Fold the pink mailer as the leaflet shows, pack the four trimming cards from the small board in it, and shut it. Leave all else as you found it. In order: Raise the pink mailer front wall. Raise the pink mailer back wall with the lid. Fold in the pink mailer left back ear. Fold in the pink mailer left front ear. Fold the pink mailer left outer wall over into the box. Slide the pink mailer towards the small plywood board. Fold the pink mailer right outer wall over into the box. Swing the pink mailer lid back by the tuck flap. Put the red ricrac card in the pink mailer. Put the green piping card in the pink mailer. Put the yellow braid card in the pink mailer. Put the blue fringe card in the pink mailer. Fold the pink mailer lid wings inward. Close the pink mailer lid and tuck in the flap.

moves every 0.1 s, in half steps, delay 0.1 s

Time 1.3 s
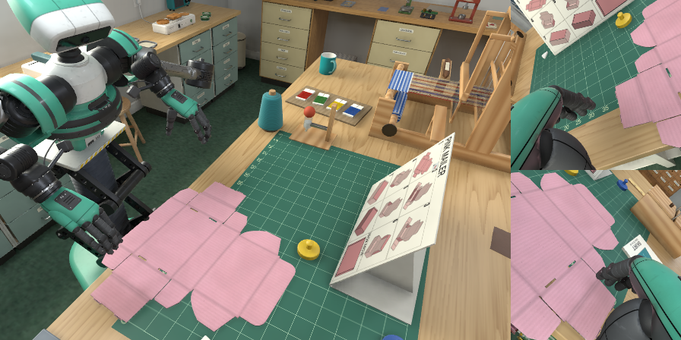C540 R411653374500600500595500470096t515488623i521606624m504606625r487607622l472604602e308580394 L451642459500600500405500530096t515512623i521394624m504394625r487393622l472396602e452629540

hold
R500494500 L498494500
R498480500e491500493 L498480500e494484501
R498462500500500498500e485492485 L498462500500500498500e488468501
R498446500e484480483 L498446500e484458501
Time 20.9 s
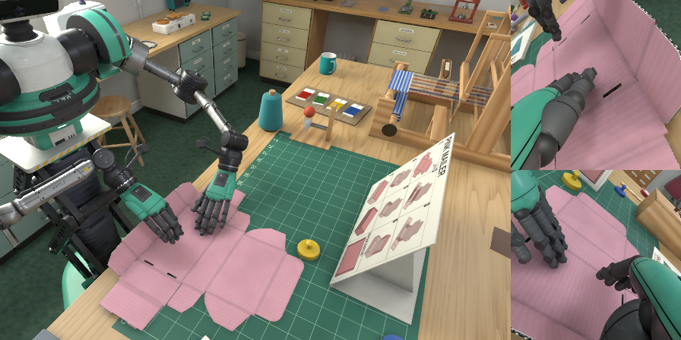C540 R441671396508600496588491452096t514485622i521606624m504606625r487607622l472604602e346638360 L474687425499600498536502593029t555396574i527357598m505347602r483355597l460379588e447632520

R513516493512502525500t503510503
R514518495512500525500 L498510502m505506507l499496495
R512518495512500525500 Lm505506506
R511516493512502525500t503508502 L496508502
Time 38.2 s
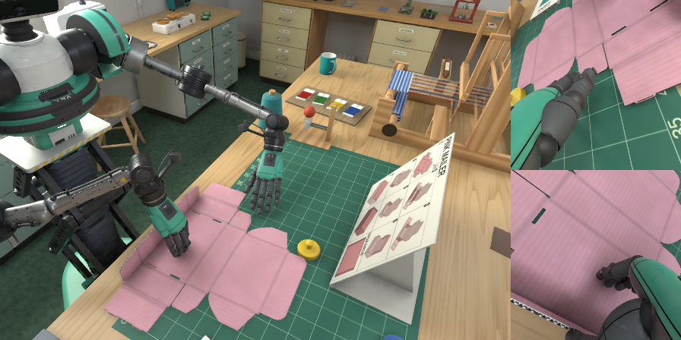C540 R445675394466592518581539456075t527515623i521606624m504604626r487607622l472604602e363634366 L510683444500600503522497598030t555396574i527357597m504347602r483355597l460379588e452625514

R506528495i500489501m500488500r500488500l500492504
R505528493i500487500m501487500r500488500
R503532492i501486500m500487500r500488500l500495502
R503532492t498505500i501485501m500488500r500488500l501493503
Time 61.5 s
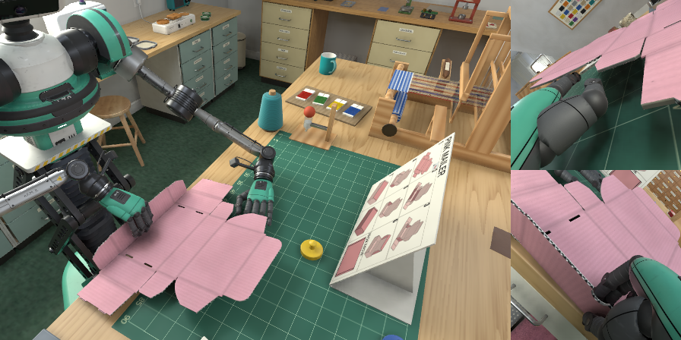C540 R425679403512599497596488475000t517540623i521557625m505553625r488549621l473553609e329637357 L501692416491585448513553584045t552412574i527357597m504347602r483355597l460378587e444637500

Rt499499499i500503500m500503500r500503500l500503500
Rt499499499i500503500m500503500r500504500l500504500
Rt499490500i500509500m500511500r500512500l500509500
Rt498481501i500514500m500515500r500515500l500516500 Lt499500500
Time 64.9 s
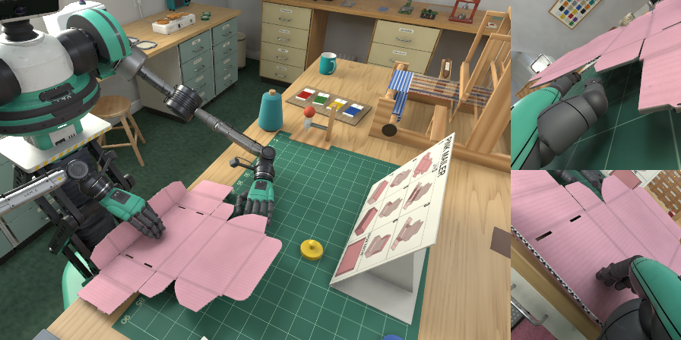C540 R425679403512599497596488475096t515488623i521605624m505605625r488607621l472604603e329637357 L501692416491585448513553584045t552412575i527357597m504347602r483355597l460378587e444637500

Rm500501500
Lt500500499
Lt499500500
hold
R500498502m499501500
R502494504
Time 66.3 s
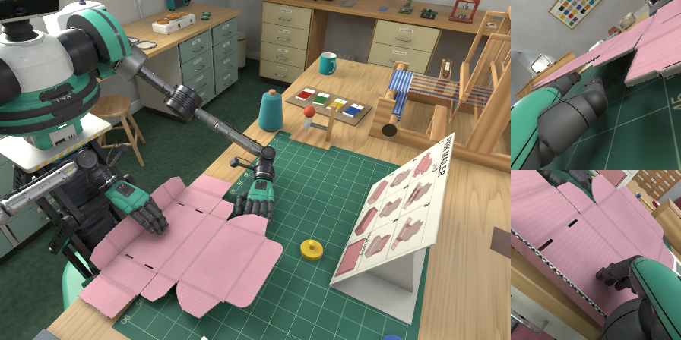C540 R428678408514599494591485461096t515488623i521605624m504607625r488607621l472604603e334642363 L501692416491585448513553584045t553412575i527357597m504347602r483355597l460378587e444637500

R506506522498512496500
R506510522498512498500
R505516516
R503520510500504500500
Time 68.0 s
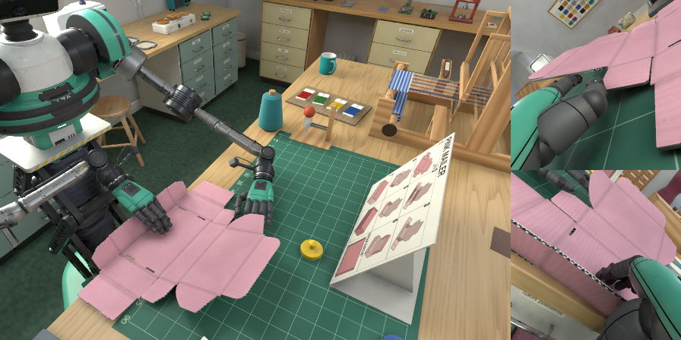C540 R430684413518598490585479452096t515488623i521605624m503609625r488607621l472604603e338649370 L501692417492585448513553584044t553412575i527359600m504347602r483355597l460378587e444637500

R500520502m503491502
R500522502
Rm503490502
R498524502m503490502
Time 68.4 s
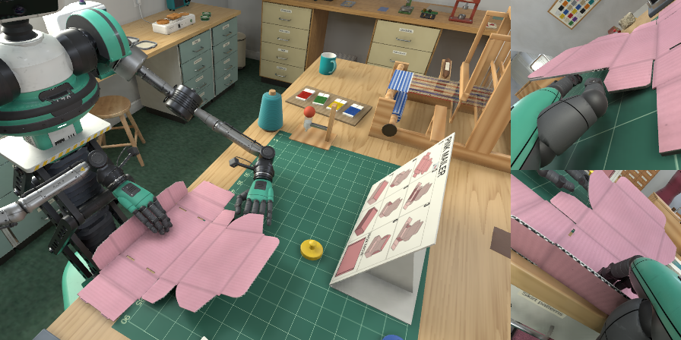C540 R430684413519598489585478452096t515488623i521605624m503609625r488607621l472604603e338649370 L501692417492585448513553584044t553412575i527359600m504347602r483355597l460378587e444637500

Rm503489503
Ri499501500
Rm503488503
Rm503487503
hold
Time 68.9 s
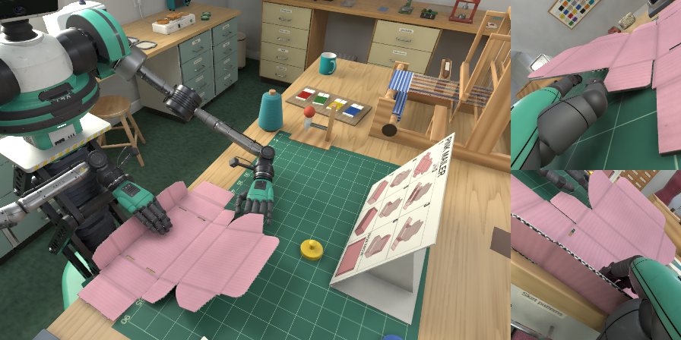C540 R430684413520597489585477452096t515488623i521606624m503609624r488607621l472604603e337649370 L501692417492585448513553584044t553412575i526359600m504347602r483355597l460378587e444637500

Rm504486503
Rm504485503 L502496498
R498524500 L500490498500502500500
R498526502 L498480498500504500500
R498526502i501500500m504484504 L494474501502506500500
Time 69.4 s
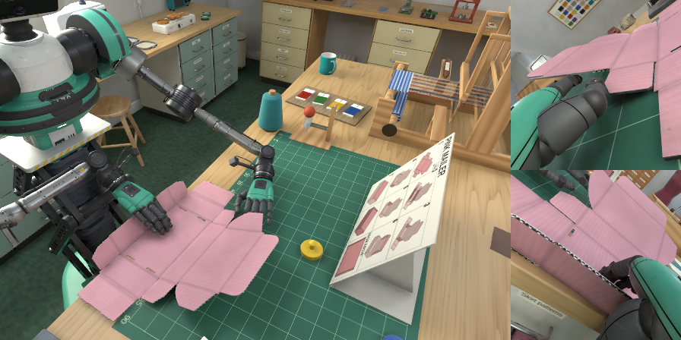C540 R430684412520597489585477452096t515488623i521606624m504609624r488607621l472604603e337649370 L501690417491585448514553584044t553412575i526359600m504347602r483355597l460378587e444637500

L492470501504506500500
L488470505504506500500
Rm503483504 L487470507504504500500
L487472511504504500500e502498540
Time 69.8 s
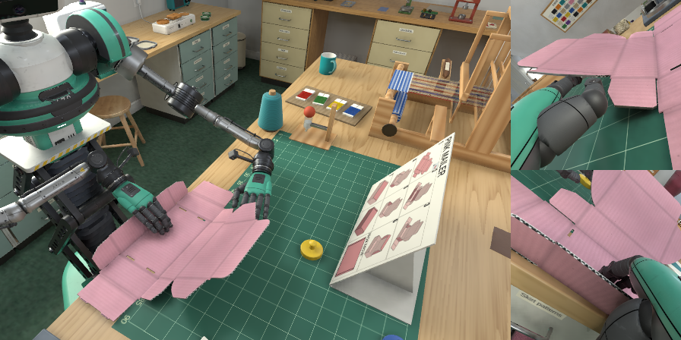C540 R430684412521597488585476452096t515488623i521606624m504608625r488607621l472604603e337649370 L498684417490586450518551584044t553412575i525359600m504347602r483355597l460378587e444637505

L487470513504506500500
Rm503482503 L487472513506508499500
L485474513506508499500
L485474513508508497500
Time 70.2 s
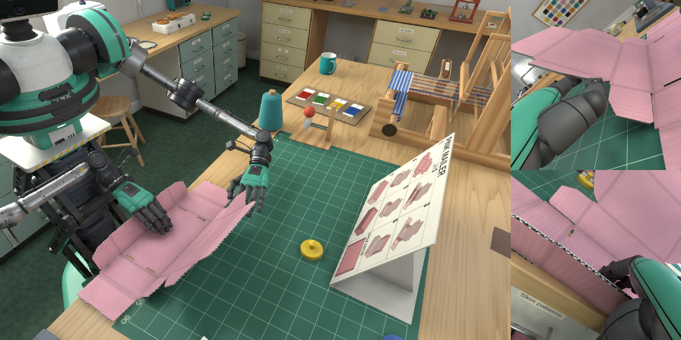C540 R430684412521597488584476452096t515488623i521606624m504608625r488607621l472604603e337649370 L495679420489588454521547586044t553412575i525359600m504347602r483355597l460378587e445637512

Rm503482503 L485474513508510497500
Rm503482503 L483476514508510497500
L483478516508510499500
Rm503481503 L481480516510510499500
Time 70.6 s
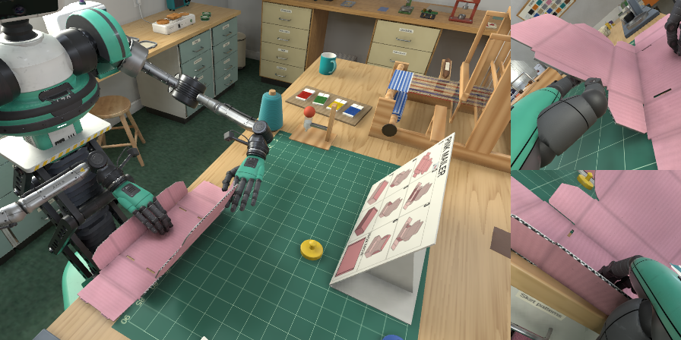C540 R430684412521597488585476452096t515488623i522606624m504608625r488607621l472604603e337649370 L492674423488591460527542587044t553412574i525358599m504347602r483355597l460378587e445635517

L481480516510512497500
L479482516510512495500
L478486518510512495500
Rm503480504 L478488518510512497500
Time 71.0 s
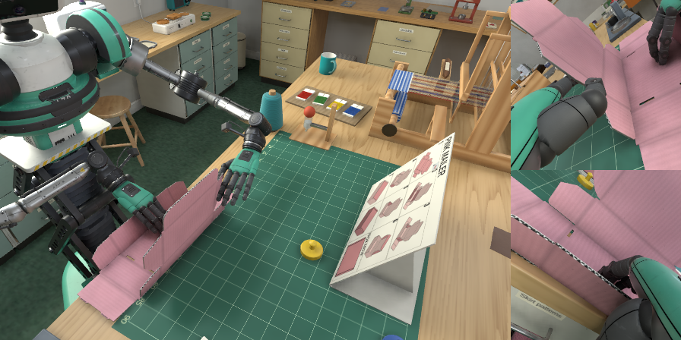C540 R430684412521597488585476452096t515488623i522606624m504607625r488607621l472604603e337649370 L487670427488594467534535587044t553412575i525358599m504347602r483355597l460378587e446633521

L476490520512512497500
L476490518512512495500
Rm503480503 L476494518512510495500
L476498518510510495500
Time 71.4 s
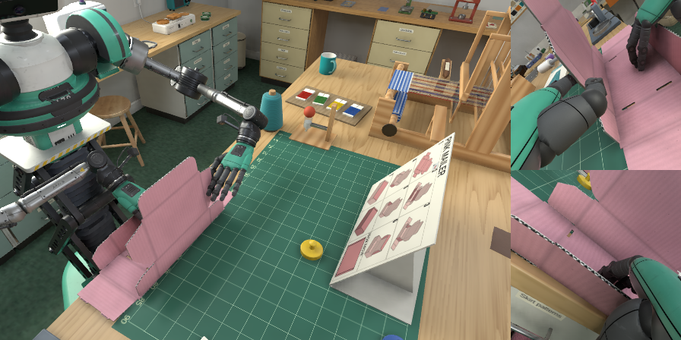C540 R430684412521597488584476452096t515488623i522606624m504607625r488607621l472604603e337649370 L482668432489596476542526587045t553412574i524357598m504347602r483355597l460378587e447631525

L474502519510508495500
L474504519510508495500
Rm503480503 L474508519510506497500
L473510517508504497500e496490526
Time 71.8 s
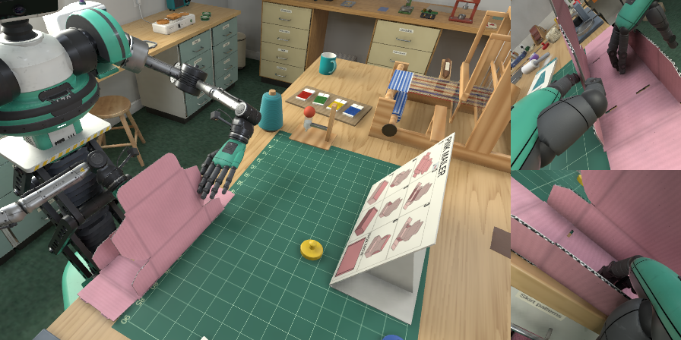C540 R430684412521597488584476452096t515488623i522606624m504607625r488607621l472604603e337649370 L477668436492598483547519586045t553412575i524357598m504347602r483355597l460378587e446630529

Rm503479502 L477510514506502497500
L483510512504500498500
L491508507
hold
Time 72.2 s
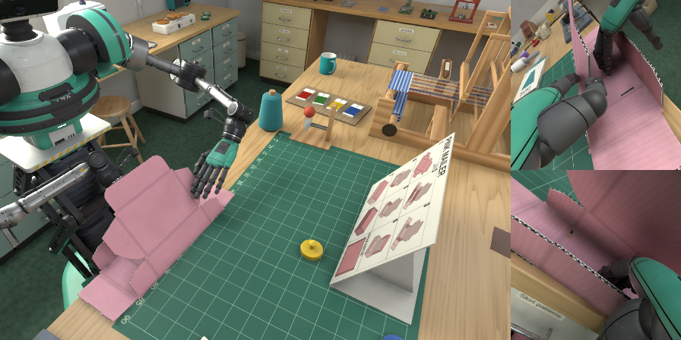C540 R430684412521597488585476452096t515488623i522606624m504607625r488607621l472604603e337649370 L472670439494599487547515587045t553412575i525357597m504347602r483355597l460378587e445628534

hold
hold
L500502500502502504500
L500502500505502508500
L498504502507500513500
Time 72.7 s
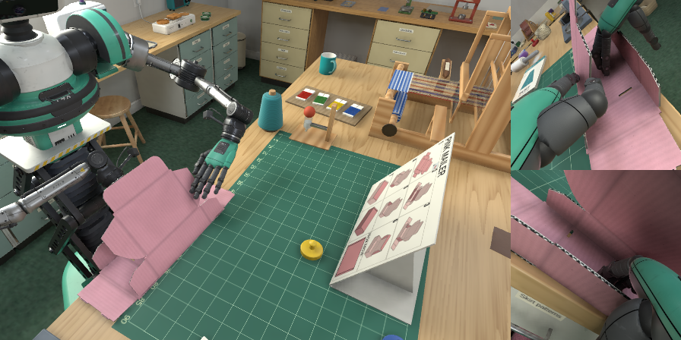C540 R430684412521597488585476452096t515488623i522606624m504607625r488607621l472604603e337649370 L472671439492599488547515587045t553412574i525357597m504347602r483355597l460378587e445628533

L498504502507500515500
Rm503479503 L496506504510500517500
L494506503510500517500
L494506503510500517500
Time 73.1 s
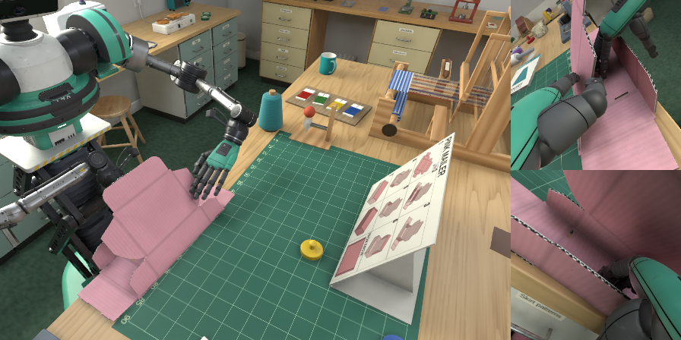C540 R430684412521597488585476452096t515488623i522606624m504607625r488607621l472604603e337649370 L471671440483598492545515588045t553412575i525356597m504347602r483355597l460378587e446629531

L496506502510502517500
L496506502510502519500
L496506502510500517500
L496506502507500513500
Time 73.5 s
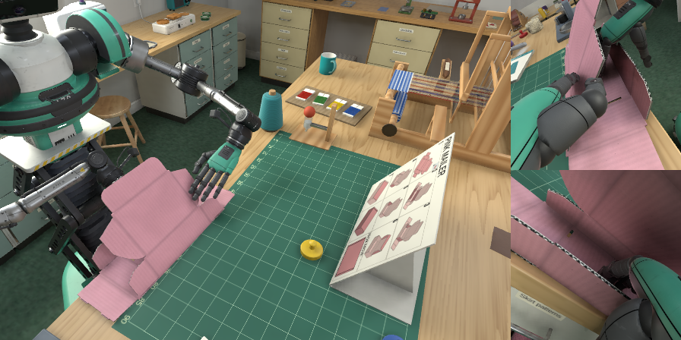C540 R430684412521597488585476452096t515488623i522606624m504607625r488607621l472604603e337649370 L469672441470596499543514589046t553412574i525356597m504347602r483355597l460378587e447629527

L498506502505500510500
hold
hold
hold
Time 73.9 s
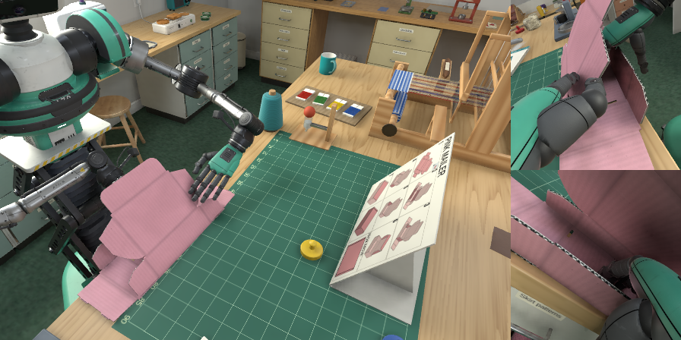C540 R430684412521597488585476452096t515488623i522606624m504607625r488607621l472604603e337649370 L468673442463593502542514590046t553412575i525356596m504347602r483355597l460378587e447630525

R489512495507496511500m503478502
R480500484
R466496461505496508500m501478502
R454500440502498504500m500483501
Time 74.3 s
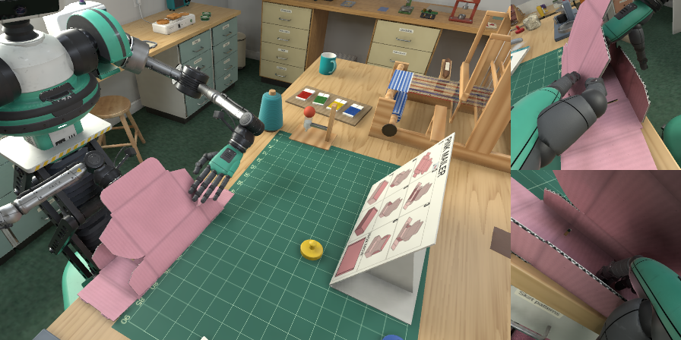C540 R428683410520598490586478453096t515488623i522606624m508599627r488607621l472604602e336648369 L468673442463593502542514590046t553412575i527355596m504347602r483355597l460378587e447630525

R447504423500500502500i499500500m499491501 L498500500502500500500
R446506419500500502500m499498501e425438447
R450506418502500502500m498503500
R454506418502500502500m497505500
